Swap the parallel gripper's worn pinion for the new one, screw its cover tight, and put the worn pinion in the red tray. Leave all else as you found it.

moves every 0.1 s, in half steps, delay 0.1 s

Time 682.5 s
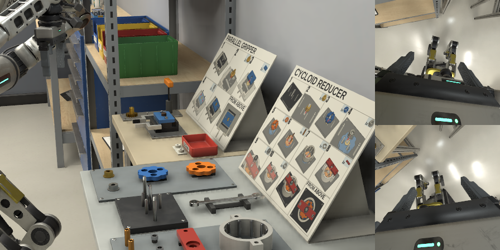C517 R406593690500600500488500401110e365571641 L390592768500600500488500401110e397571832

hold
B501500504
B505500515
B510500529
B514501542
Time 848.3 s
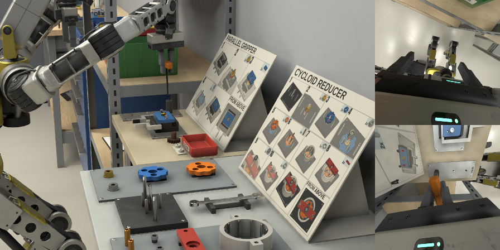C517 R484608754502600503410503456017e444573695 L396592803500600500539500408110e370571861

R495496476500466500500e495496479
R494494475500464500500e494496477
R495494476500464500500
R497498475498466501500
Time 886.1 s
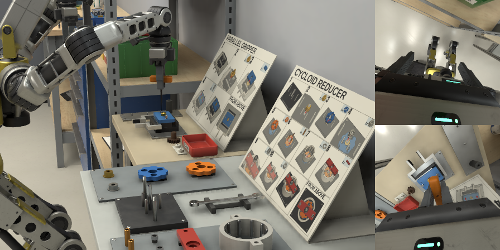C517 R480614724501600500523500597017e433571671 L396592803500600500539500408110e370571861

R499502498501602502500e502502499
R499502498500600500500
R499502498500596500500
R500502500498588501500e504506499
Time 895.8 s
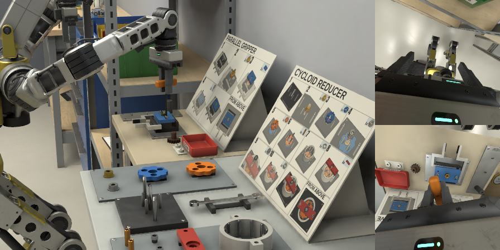C517 R485613707499600500450500587017e433579663 L396592802500600500539500408110e370571861

R501502502499604498500
R502502499502606499500e493490500
R500502497502606499500
R502502499500604500500
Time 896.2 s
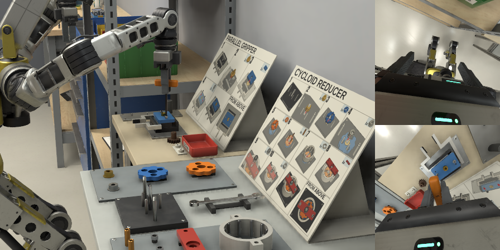C517 R485613707500600500538500593017e431577663 L396592803500600500539500408110e370571861

R500502500500604500500
R498502501499600498500
R498502501499590498500
R500502500500580500500
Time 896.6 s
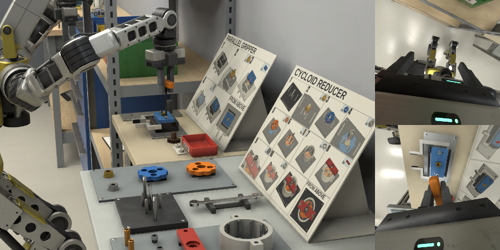C517 R485613707500600500592500540017e430575663 L396592803500600500539500408110e370571861

R502502499501564502500
R502502499501548502500
R500502500500534500500
R498502501499524498500e504508495
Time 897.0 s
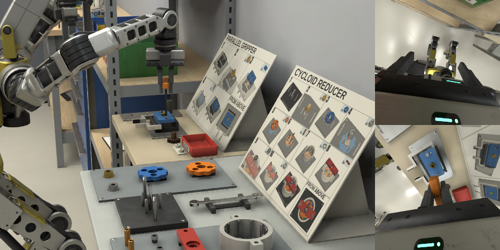C517 R485613707499600500600501500017e430574663 L396592803500600500539500408110e370571861

R500502500500512500500
hold
hold
hold
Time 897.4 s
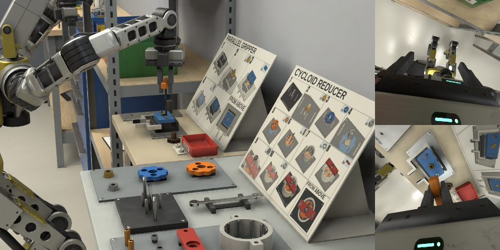C517 R485613707500600500599500488017e431575663 L396592803500600500539500408110e370571861

R501498502
R501496502
R500492500
R500490500
R500492500
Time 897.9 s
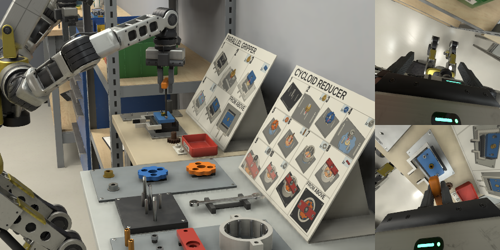C517 R485613707499600500599501488017e431575663 L396592803500600500539500408110e370571861

R500496500
R500498500500494500500
R500500500500482500500
R500502500500460500500
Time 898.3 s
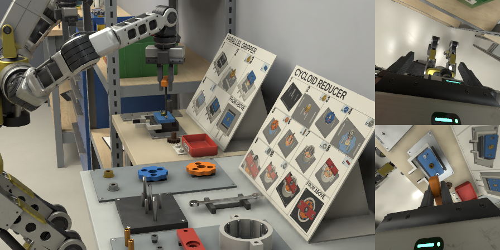C517 R485611707500600500600500492017e431575663 L396592803500600500539500408110e370571861

R500500500500436500500
R502500499500414500500
R502500499500400500500
R500500500500396500500e503508498
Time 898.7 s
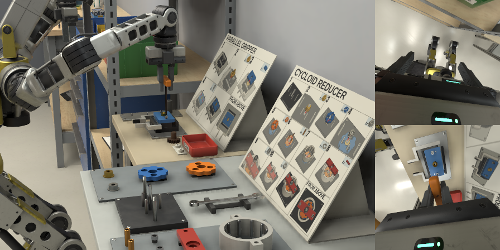C517 R485611707500600500589500545017e432578663 L396592803500600500539500408110e370571861

R501500502500394500500
R501500502500394500500
R501500502500394500500
R500500500502394499500e502506499
